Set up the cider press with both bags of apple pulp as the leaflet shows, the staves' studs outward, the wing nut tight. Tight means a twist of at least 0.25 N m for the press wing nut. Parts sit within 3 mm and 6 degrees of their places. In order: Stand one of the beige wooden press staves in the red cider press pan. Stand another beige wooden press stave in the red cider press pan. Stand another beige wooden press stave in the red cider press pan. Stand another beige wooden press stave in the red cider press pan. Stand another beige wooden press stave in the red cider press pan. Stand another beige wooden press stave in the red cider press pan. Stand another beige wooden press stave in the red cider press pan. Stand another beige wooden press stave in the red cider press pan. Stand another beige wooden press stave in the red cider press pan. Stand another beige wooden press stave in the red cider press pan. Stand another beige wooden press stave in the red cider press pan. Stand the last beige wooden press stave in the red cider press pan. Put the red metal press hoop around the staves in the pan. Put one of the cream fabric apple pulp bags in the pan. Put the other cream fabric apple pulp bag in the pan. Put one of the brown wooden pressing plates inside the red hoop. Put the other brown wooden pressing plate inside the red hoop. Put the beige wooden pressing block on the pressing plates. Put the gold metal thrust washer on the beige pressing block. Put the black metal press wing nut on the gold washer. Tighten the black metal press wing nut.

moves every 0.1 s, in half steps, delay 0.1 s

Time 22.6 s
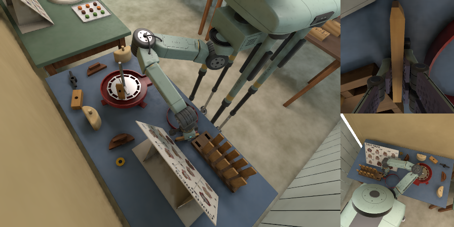C560 R547704333525597507474499597011e485624403

R500496500
R500480500
R500460500
R496434503500498500500
R493412505500496500500
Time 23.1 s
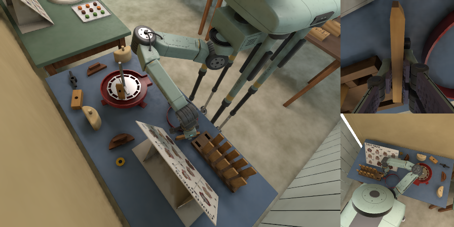C560 R547695333524597507474500597011e485620405

R482390512498488500500e507462533
R469382518498480498500e506470540
R450384526495466497500e503482548
R433398534493454497500e500496551
R418412541493444495500
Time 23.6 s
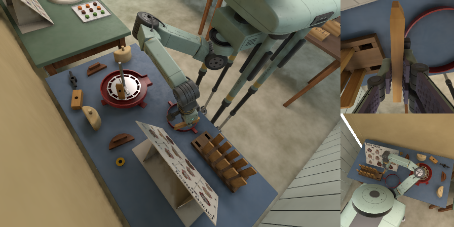C560 R536665339523597508451505587011e487613418

R413432546493440495500
R405442547491436496500e501506549
R401446548491432494500e512478553
R404452552491434494500e518468551
R401452554491434494500e520468549
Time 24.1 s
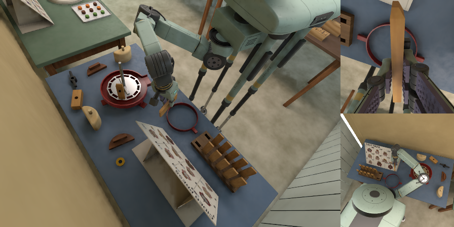C560 R511649352523597512411516543011e488612432

R401450554489434494500e521468543
R401448554486434493500e522468538
R399448555480436492500e522472538
R395452555473440489500e518486539
R393456558461448489500e511512547
